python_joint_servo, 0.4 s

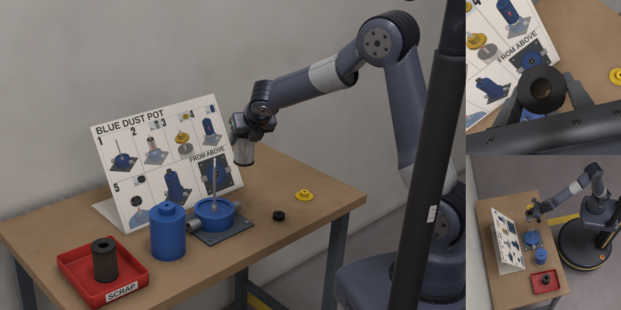R joints -34 32 88 -42 33 -115, 574 247 230, 65 -1 -76, 0 -100 0, 57. Torso joints 512. Camera -720 712 866, 85 -28 -45, -31 -95 2
arm.servo_j([-0.589, 0.556, 1.530, -0.738, 0.570, -2.013])
arm.gripper.move(0.057)
torso.move(0.512)

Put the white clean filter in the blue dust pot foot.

arm.servo_j([-0.699, 0.474, 1.402, -0.572, 0.738, -2.229])
arm.gripper.move(0.049)
